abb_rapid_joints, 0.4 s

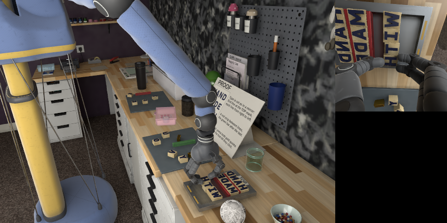R joints 69 78 -123 74 -37 8 -80, 461 -882 775, 0 0 -100, -99 15 0, 28, tips 0 -27 159, 15 23 160, -15 23 161. Torso joints 932. Base. Camera -36 -1573 1460, 41 82 -41, 89 -46 -4
MoveAbsJ [69.2,78.2,-122.8,73.6,-37.1,8.4,-80.0], vmax, fine, tool0;
g_MoveTo 27.9;
Set_thumb [0.0,-27.3,158.8];
Set_index [15.2,23.1,160.2];
Set_middle [-15.2,23.0,160.5];
Set_torso [932.4];
Set_base [0.0,0.0,0.0];

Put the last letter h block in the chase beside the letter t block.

MoveAbsJ [68.6,77.8,-122.8,73.2,-36.5,8.5,-79.7], vmax, fine, tool0;
g_MoveTo 24.2;
Set_thumb [0.0,-26.8,158.3];
Set_index [15.2,22.7,159.6];
Set_middle [-15.2,22.5,160.0];
Set_base [0.0,-0.1,0.0];
